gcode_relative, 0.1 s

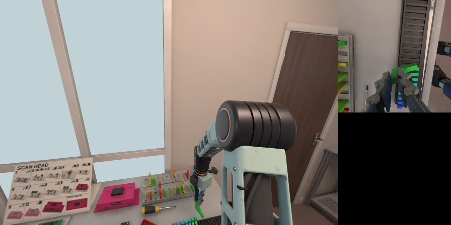R 417 -115 154, 0 0 -100, -94 -33 0, 13. Base. Camera 12 118 757, 94 -18 -28, -19 -98 0

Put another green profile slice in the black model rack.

G91 G1 X-6.4 Y-0.2 Z-4.7 A0.0 B-0.1 C-4.2 S8.4
